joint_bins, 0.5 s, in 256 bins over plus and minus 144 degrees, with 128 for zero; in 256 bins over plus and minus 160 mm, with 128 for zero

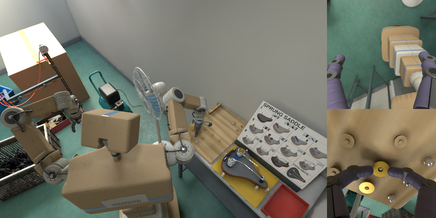R joints 104 -3 126 102 53 6 20, 345 -449 17, 0 0 -100, -89 46 0, 22, tips 0 -21 130, 0 17 130. L joints 134 34 -104 117 -84 36 -100, 331 239 264, 0 0 -100, 0 -100 0, 126, tips 0 75 146, 0 -74 147. Torso joints 496. Base. Camera -374 -193 1203, 63 -3 -77, -13 -99 -7

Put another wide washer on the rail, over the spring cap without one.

129 128 127 129 128 129 128 14 128 130 127 128 126 127 128 128 128 128 128 128 128 255 128 128 128 128 128 128 128 128 128 128
